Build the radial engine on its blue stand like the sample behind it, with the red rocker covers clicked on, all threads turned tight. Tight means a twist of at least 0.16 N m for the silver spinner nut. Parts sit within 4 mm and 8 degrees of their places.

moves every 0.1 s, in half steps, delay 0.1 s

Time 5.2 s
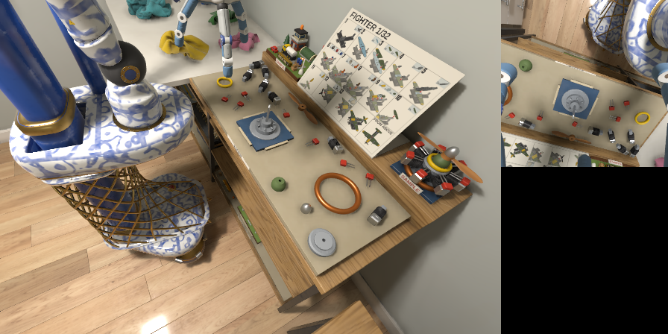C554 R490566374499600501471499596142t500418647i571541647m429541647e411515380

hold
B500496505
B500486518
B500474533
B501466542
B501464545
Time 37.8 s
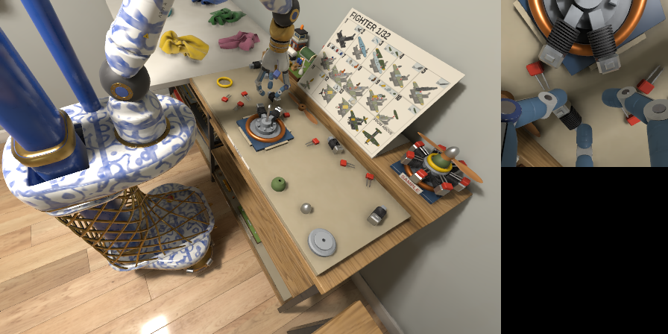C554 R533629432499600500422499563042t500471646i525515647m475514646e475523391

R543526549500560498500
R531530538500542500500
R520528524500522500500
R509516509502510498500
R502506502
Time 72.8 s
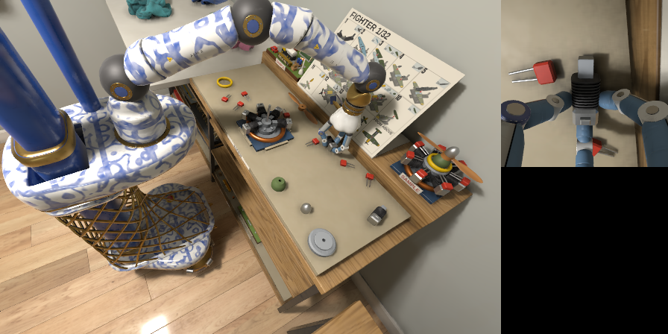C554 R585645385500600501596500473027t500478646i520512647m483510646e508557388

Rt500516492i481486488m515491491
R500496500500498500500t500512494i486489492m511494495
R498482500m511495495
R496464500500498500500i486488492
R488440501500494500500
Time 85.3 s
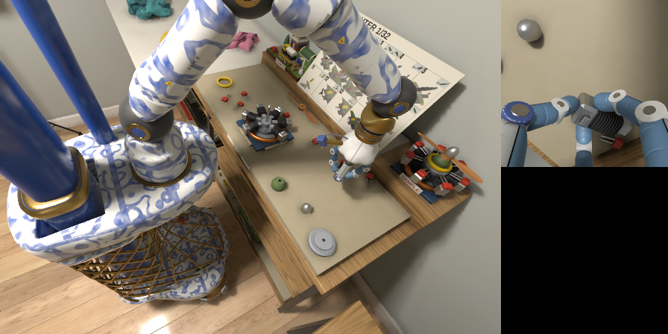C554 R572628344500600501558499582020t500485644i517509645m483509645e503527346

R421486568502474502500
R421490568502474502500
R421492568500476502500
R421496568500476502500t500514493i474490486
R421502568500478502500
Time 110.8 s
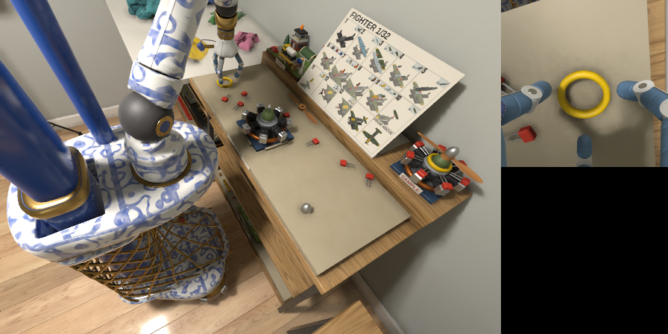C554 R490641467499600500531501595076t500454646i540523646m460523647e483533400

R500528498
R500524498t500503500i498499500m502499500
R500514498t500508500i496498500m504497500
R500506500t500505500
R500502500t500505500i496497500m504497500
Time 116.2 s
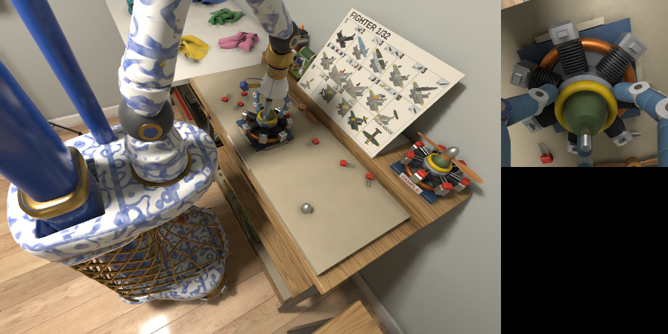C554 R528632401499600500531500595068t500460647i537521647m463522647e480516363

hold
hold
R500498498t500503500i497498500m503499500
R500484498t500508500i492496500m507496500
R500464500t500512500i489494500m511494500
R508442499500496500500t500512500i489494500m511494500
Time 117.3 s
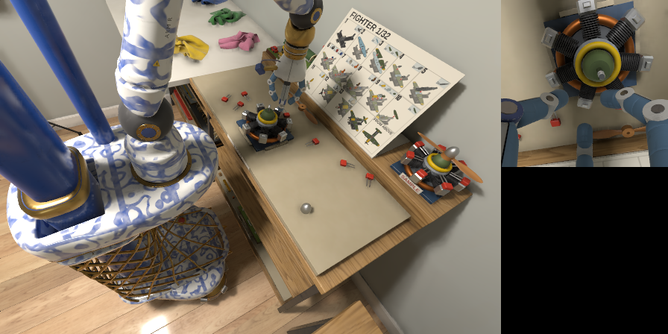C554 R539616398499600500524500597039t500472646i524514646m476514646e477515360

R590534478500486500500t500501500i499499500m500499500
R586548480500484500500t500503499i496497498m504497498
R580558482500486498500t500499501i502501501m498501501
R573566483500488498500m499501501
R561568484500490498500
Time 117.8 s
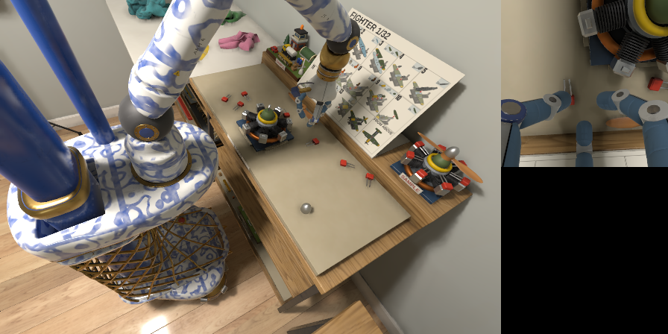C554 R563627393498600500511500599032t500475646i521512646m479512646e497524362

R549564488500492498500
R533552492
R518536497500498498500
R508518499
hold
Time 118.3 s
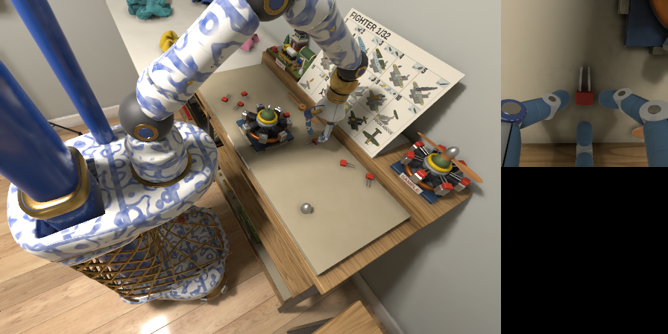C554 R573641391499600500506500600035t500474647i522513647m478513647e510534363

R498500500
hold
hold
hold
R500512500500502500500
R500522500500506498500
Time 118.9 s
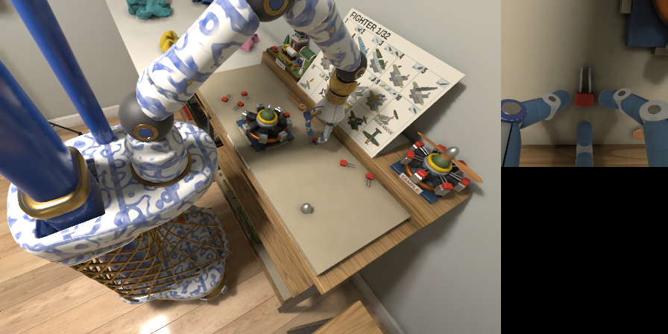C554 R572641391499600501506500600035t500474647i522513647m478513647e510534363

R500524500
R498520500t500503500i497498500m503499500
R500514500t500505500i495497500m504497500
R500508500t500505500m505497500
Rt500505500i495497500m505497500
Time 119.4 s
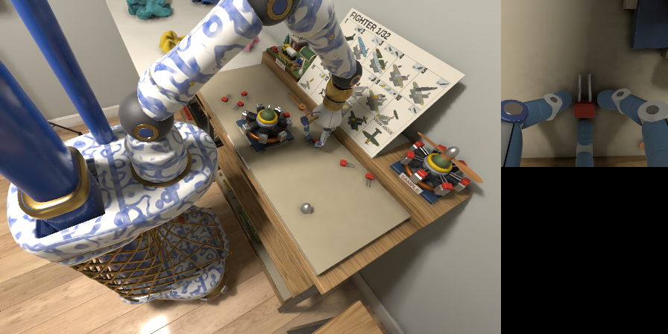C554 R572647391500600501509500600030t500477647i520512647m480512647e512536364

Rt500505500i495497500m505497500
Rt500502499i497498499m503499499
Rt500505498i492495497m506496497
Rt500508496i488493494m510494494
R502500500t500509496i488493494m510494494
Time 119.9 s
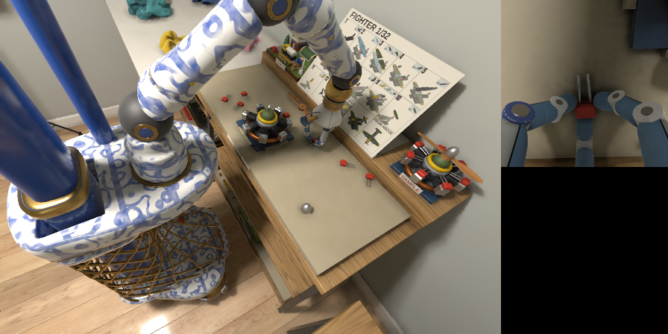C554 R572647391500600501509499600021t500482646i517510647m485509646e512536364

R500498500m510494495
hold
R500496500i490495495
R498484502
R492468503500504500500
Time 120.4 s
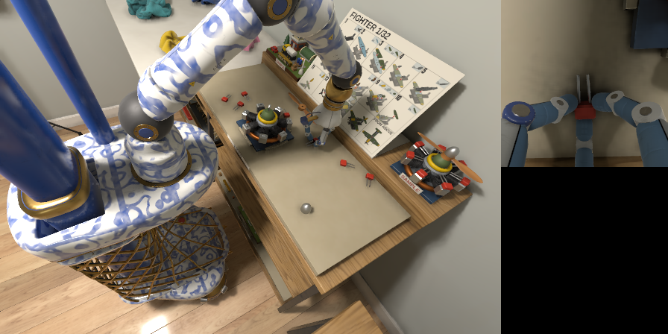C554 R572647391500600501509499600019t500483646i516509646m485508646e512536364

R473452510500514502500
R457442519500524502500
R442440528500532500500
R431444533500538500500
R427456533500538500500
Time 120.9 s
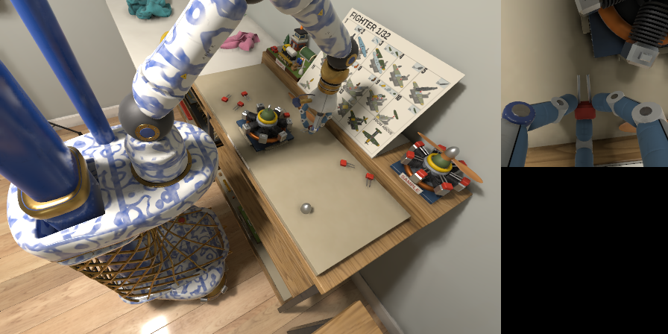C554 R564634395500600501525499597019t500483646i516509646m485508646e502528365

R432472531500532502500
R448496524500520502500
R469512516500510502500
R485512507
hold
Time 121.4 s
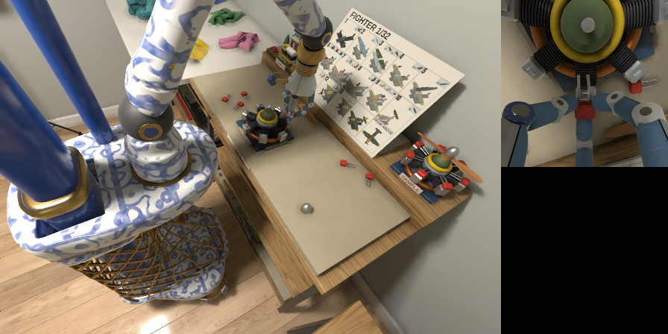C554 R548629402500600500548500588019t500483646i516509646m485508646e490521367

hold
hold
R500510500500504500500
R500518498500508500500
R500518498500506500500
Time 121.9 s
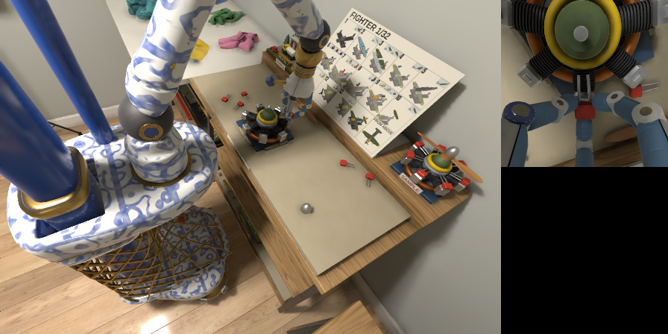C554 R547631402499600500550500587019t500483646i516509646m485508646e490521367

R500514498
R500508500
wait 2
Rt500506498i492496497m508495497
Rt500502499i497499499m503498499
Rt500499500i501500500m499500500
Rt500499500i501500500m499501500
Rt500498500i502501500m499501500
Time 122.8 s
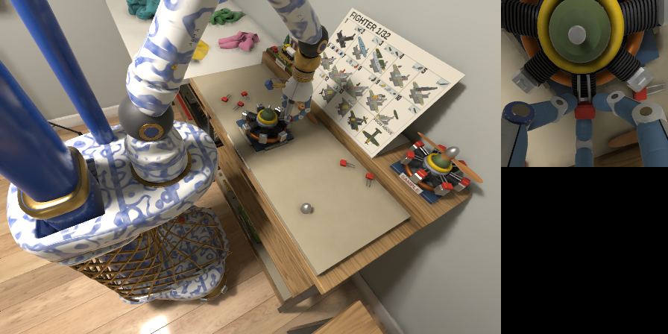C554 R547633402500600500552500586021t500482646i516509647m484508647e492522368

Rm499501500
hold
Rm499501500
R500498500t500499500m499501500
R500490500m499501500
R500484500t500502500i497499500m503499500
R504482500t500504500i495498500m504498500
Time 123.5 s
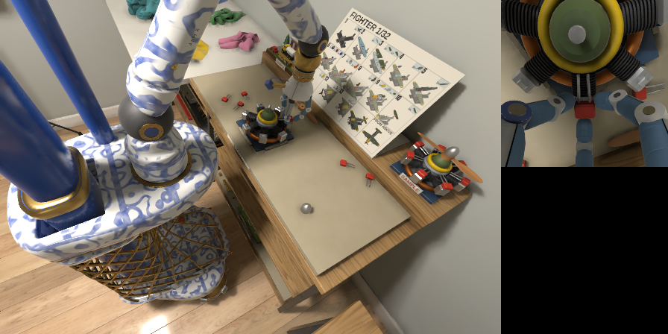C554 R547633402500600500552500586025t500480646i518510647m482510647e491522368

R508484501t500504500m504497500
R510490501t500504500i495497500m504497500
R510496501t500504500i496497500m504497500
R506500500t500504500i495497500m505498500
R500502500t500504500i495497500m505498500
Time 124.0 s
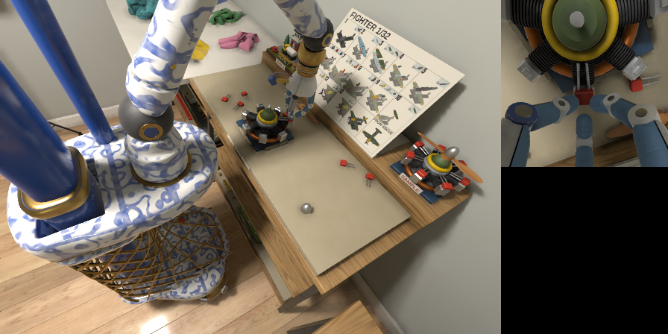C554 R549629402500600500552500586014t500485646i513508647m487507647e491522367

R498504500t500504501i495497500m505497500
R496506500t500504501i495497500m505497500
R494510500t500505500i495497500m505497500
R490512499i498499499m502499499
R488518499t500506497i494495496m508496495
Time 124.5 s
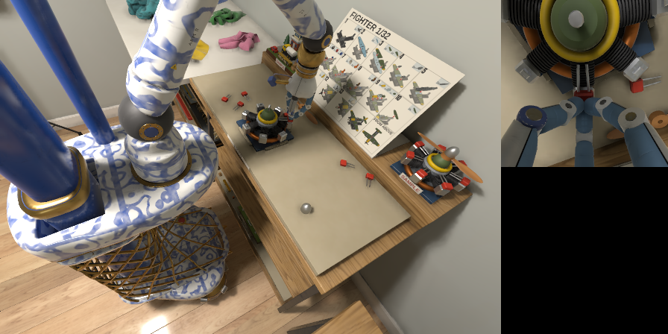C554 R549630402500600500552500586000t500491647i506504647m493504648e491522367

R486524499t500509495i489492493m514492491
R484526499t500510495i487490492m517491490
R482530499t500505498i494493496m512494494
hold
hold
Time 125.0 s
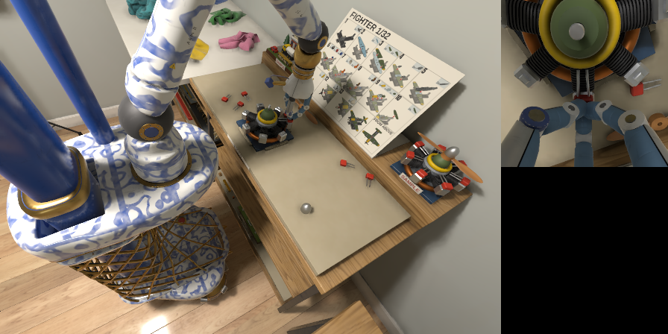C554 R548631402502600501552499586000t500495646i502506646m490505648e490521367

R488530499i495491497
Rt500504498i494491496m516492492
R488528499t500505497i493490495m517491491
R494520500t500506497i492489494m518490490
R502510500t500507496i491489493m519490489
R510498501t500508496i489489493m520490489
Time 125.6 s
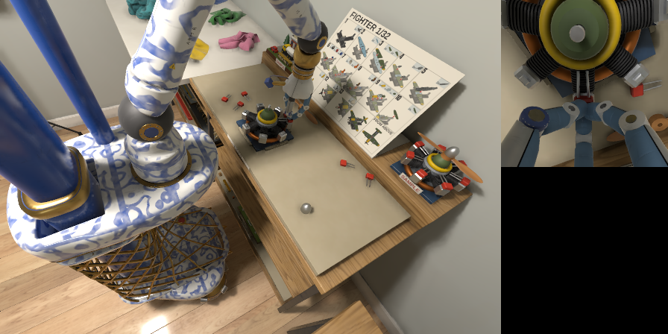C554 R548631402501600500551499586000t500495645i502506645m489505649e490521367

R514488499500502504500m519490488
R514474495500504502500t500502498i495494496m510496493
R517468489500508500500t500490500i509502499m497504497
R534474472500522500500t500482501i518507501m487510499
R557488454500538500500t500483501i518508501m487510500
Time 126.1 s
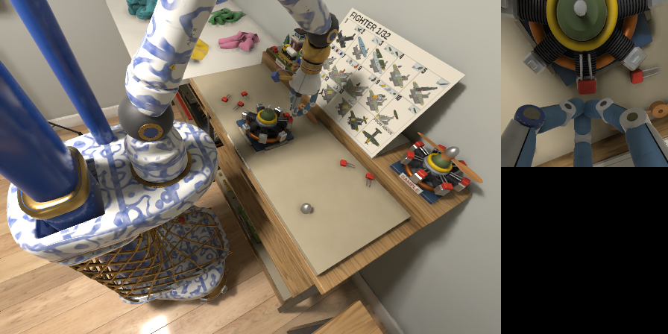C554 R552626401499600500556500583004t500489646i507505645m491504646e491522367

R572504443500554500500
R576516441500566500500
R572522443500572498500
R570526445500574498500
R568530445500574498500
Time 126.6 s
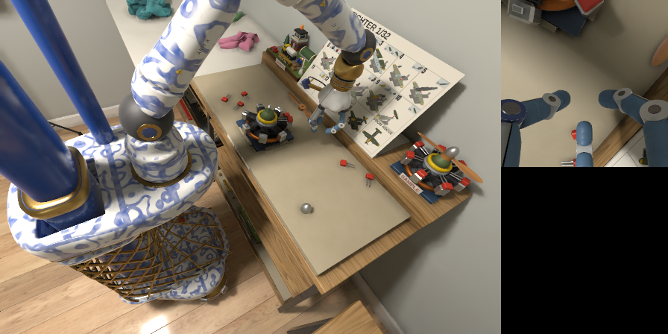C554 R571628386499600501592501539035t500475647i522513647m478512647e501527366

R570534443500572498500
R568538443500562498500
R564542449500550498500
R551538460500534498500
R534528474500518498500
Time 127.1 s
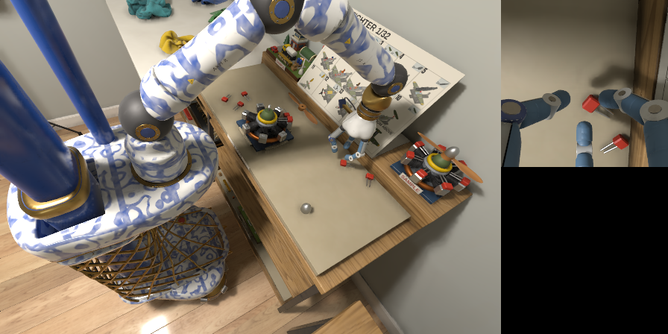C554 R588638372499600501599501485035t500475647i522513647m478512647e516540365

R515514487
hold
R500500500500500500500
hold
hold
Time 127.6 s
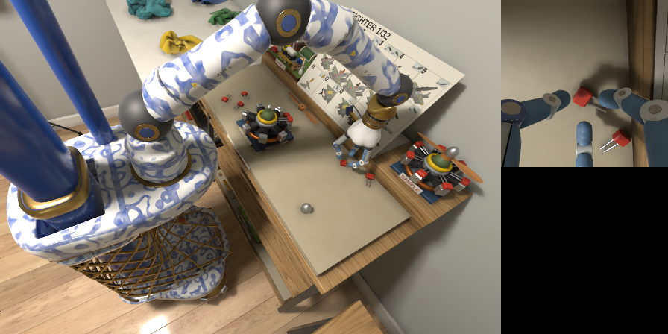C554 R593641368499600501597501476035t500475647i522513647m478512647e519545364

R500510502500504500500
R500522502498506500500
R500524500
R500522500500502498500t500503500i498499500m502499500
R500514500t500505500i496498500m504498500
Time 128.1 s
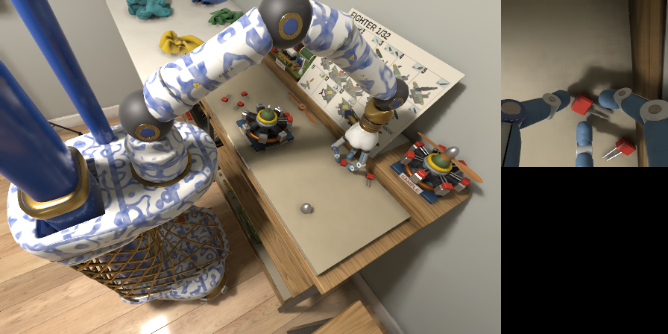C554 R593646369499600500596501473035t500475647i522513647m478512647e521546365

R500506500t500505500i496498500m504498500
Rt500505500i496498500m504498500
Rt500505500i496497500m504497500
Ri496497500m504498500
Rt500502499i498499499m502499499
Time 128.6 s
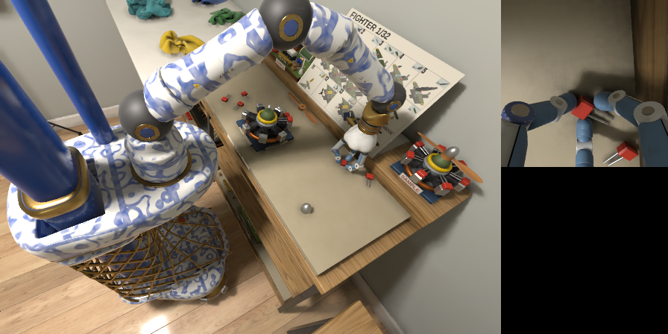C554 R593647369500600500596500473022t500482647i517510647m483510647e521547365

Rt500504498i495497497m506496497
Rt500507496i491495495m510494494
Rm509494495
Rt500505498i494497498m507496497
R498498500m506496497
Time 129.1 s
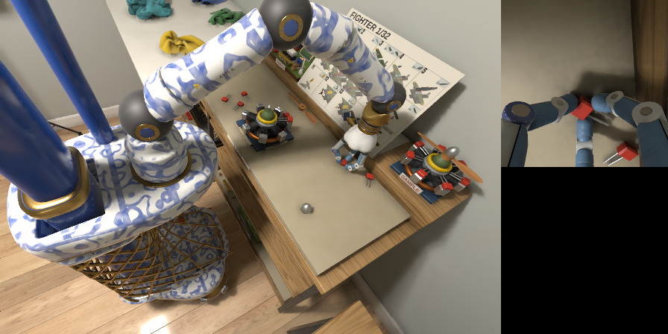C554 R593647369500600500596500473019t500483646i515508646m485509646e521547365

R496484500500498500500
R488468501500494500500
R465456508500482502500
R443450514500468502500
R423454516500452500500
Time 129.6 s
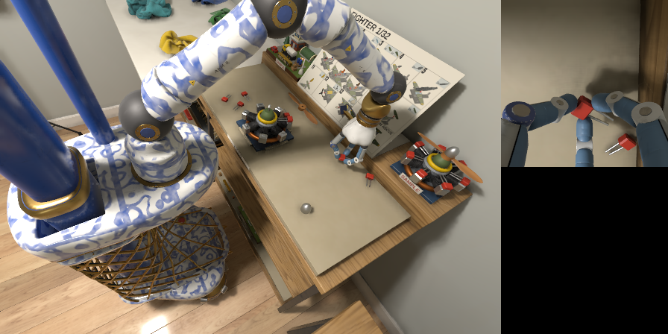C554 R588640370500600501599500483019t500483646i515509646m485509646e517542365

R414462518500438500500t500507497i493496496m508495496
R414470520500432502500i492495495m509494495
R418476520500432502500t500508496i491495495
R420482518500430502500
R421484516498430502500i492496496
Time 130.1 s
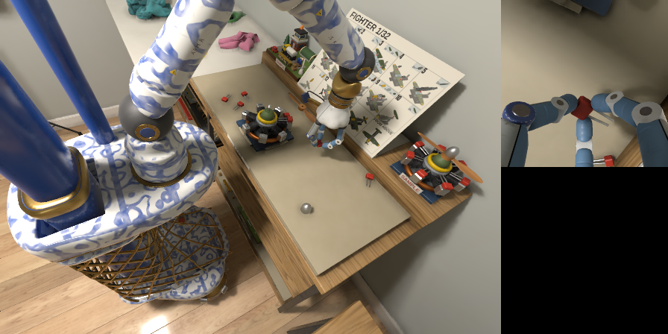C554 R565631375501600501591499540018t500483646i515508645m485509646e499525361

R421486516498430502500m510494495
R418488518500432502500
R412490518500432502500
R410492520500434502500
R410498520500444502500
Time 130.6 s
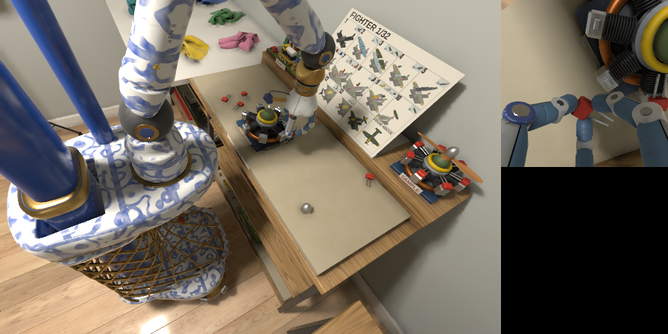C554 R542628379501600500548499588019t500483646i515509645m485509646e482517358

R416506518500458502500
R435512515500474504500
R459512511500486502500
R482508505500494502500t500506498i494496497m508494496
Rt500504498i496497498m506495497
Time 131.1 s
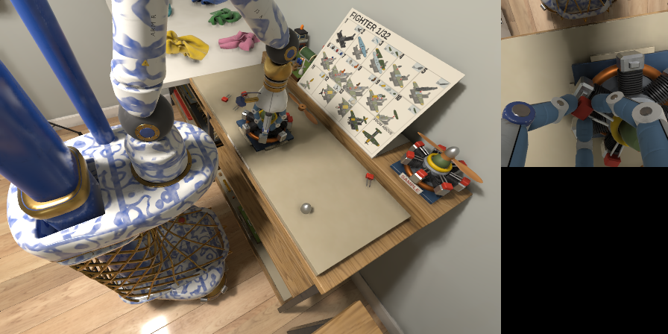C554 R525630383500600500520500598019t500483646i515509645m485509646e470513357

R500500500
R500500500t500505498
R500500500500498500500
R500502498500492500500
R498504498500486500500
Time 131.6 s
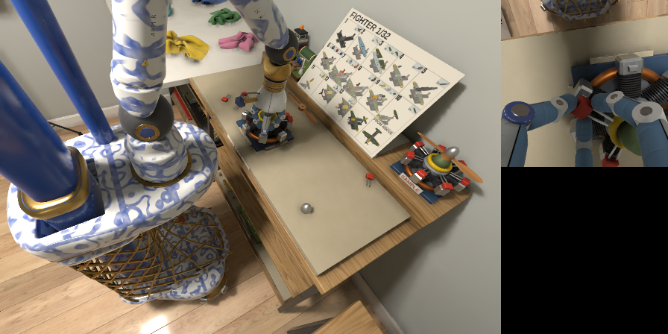C554 R525630383500600500518500598019t500483646i515508646m484508646e470513357

R498510500500488500500
R500514500
R500514500
R500512500
hold
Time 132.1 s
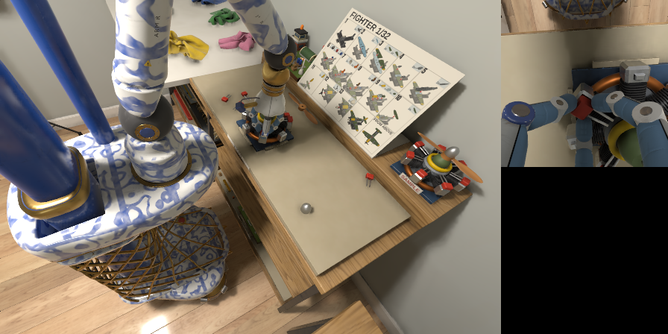C554 R524633383499600500512500599019t500483646i515508646m484508646e472514357

hold
hold
Rt500504498i497498499m505497498
Rt500501499i499499499m502499499
Rt500499500i501500500m499500500
